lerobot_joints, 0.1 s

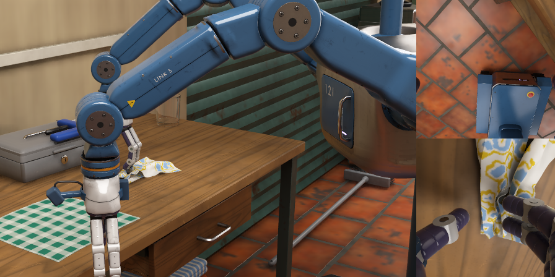R joints 129 18 80 -11 -54 -154, 585 -336 38, -9 6 -99, -84 53 11, 32, tips 0 -25 145, 12 24 147, -12 24 146. L joints 125 0 66 0 -57 90, 661 225 69, 0 0 -100, 0 -100 0, 126, tips 0 75 145, 12 -74 147, -12 -74 147. Torso joints 615. Camera 717 1200 567, -21 -93 -29, -98 22 1
{"right_j1.pos": 129.4, "right_j2.pos": 17.6, "right_j3.pos": 79.8, "right_j4.pos": -11.2, "right_j5.pos": -53.6, "right_j6.pos": -154.3, "right_grip.pos": 25, "right_thumb_x.pos": 0.0, "right_thumb_y.pos": -24.7, "right_thumb_z.pos": 145.4, "right_index_x.pos": 11.5, "right_index_y.pos": 24.0, "right_index_z.pos": 146.5, "right_middle_x.pos": -11.5, "right_middle_y.pos": 24.0, "right_middle_z.pos": 146.3, "left_j1.pos": 124.7, "left_j2.pos": 0.0, "left_j3.pos": 66.1, "left_j4.pos": -0.1, "left_j5.pos": -57.5, "left_j6.pos": 90.1, "left_grip.pos": 100, "left_thumb_x.pos": 0.0, "left_thumb_y.pos": 75.2, "left_thumb_z.pos": 145.4, "left_index_x.pos": 11.5, "left_index_y.pos": -74.1, "left_index_z.pos": 146.5, "left_middle_x.pos": -11.5, "left_middle_y.pos": -74.1, "left_middle_z.pos": 146.5, "t1.pos": 615.5}

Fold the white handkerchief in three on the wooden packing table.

{"right_j1.pos": 137.7, "right_j2.pos": 18.3, "right_j3.pos": 92.3, "right_j4.pos": -19.6, "right_j5.pos": -43.9, "right_j6.pos": -144.7, "right_grip.pos": 18, "right_thumb_x.pos": 0.0, "right_thumb_y.pos": -20.7, "right_thumb_z.pos": 144.4, "right_index_x.pos": 11.5, "right_index_y.pos": 21.0, "right_index_z.pos": 145.5, "right_middle_x.pos": -11.5, "right_middle_y.pos": 22.0, "right_middle_z.pos": 145.3, "left_j1.pos": 124.7, "left_j2.pos": 0.0, "left_j3.pos": 66.0, "left_j4.pos": 0.0, "left_j5.pos": -57.5, "left_j6.pos": 90.1, "left_grip.pos": 100, "left_thumb_x.pos": 0.0, "left_thumb_y.pos": 75.2, "left_thumb_z.pos": 145.4, "left_index_x.pos": 11.5, "left_index_y.pos": -74.1, "left_index_z.pos": 146.5, "left_middle_x.pos": -11.5, "left_middle_y.pos": -74.1, "left_middle_z.pos": 146.5, "t1.pos": 615.5}
